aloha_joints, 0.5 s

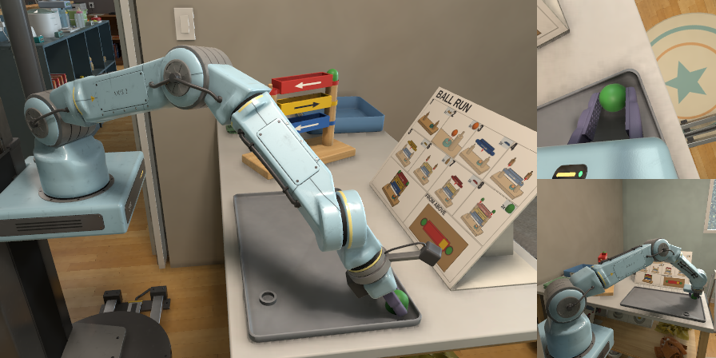R joints 35 67 -11 62 47 34 101, 678 -448 24, 56 -11 -82, -19 -98 0, 34. Torso joints 517. Base. Camera 403 -910 496, 12 89 -44, 99 -13 0
[0.610, 1.169, -0.188, 1.084, 0.815, 0.596, 1.771, 0.47, 0.517, 0.000, 0.000, 0.000]

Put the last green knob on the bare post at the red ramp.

[0.578, 1.012, -0.177, 1.244, 0.775, 0.634, 1.710, 0.00, 0.517, 0.000, 0.000, 0.000]
